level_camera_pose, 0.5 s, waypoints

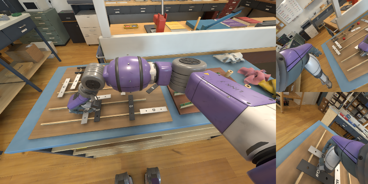R -240 398 190, -1 100 0, -99 -1 -16, 10, tips 17 29 106, 18 64 107, 6 43 72, -10 40 64. L -475 150 116, 0 100 0, 14 0 -99, 96, tips 15 12 123, 21 -106 124, 4 -106 125, -13 -107 122. Base. Head -8 52. Camera 412, 0 79 62, 100 0 0
R440599298499600500401499484010t500500500i500500500m500500500r500500500 L381537279500600500514500401096t500500500i500500500m500500500r500500500 B500500500 E500500

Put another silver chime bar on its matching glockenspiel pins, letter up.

R440594298499600499401499484000t500507498i501492498m500500494r500500496 L381538279 B500501500
